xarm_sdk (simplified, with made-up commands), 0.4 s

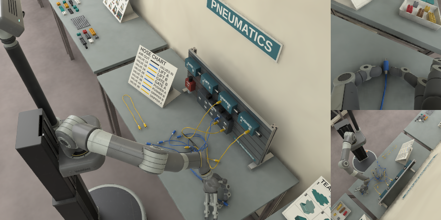R 714 -297 10, 35 -63 -69, -80 -59 13, 18, tips 0 -22 158, 30 121 160, 0 19 160, -30 123 159. Base. Camera 298 -835 1515, 14 63 -76, 97 -24 -2
arm.set_servo_cartesian([714.2, -297.4, 10.0, 169.2, -45.6, -45.9])
arm.set_gripper_position(101)
arm.move_thumb(0.0, -22.0, 157.5)
arm.move_index(30.3, 121.5, 160.0)
arm.move_middle(0.0, 19.4, 160.1)
arm.move_ring(-30.3, 122.5, 159.0)
base.move(0.0, 0.0, 0.0)

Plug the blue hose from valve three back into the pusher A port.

arm.set_servo_cartesian([712.9, -297.7, 7.4, 169.0, -45.5, -45.7])
arm.set_gripper_position(35)
arm.move_thumb(0.0, -17.0, 157.6)
arm.move_index(30.3, 125.0, 156.8)
arm.move_middle(0.0, 11.8, 160.1)
arm.move_ring(-30.3, 124.7, 156.8)
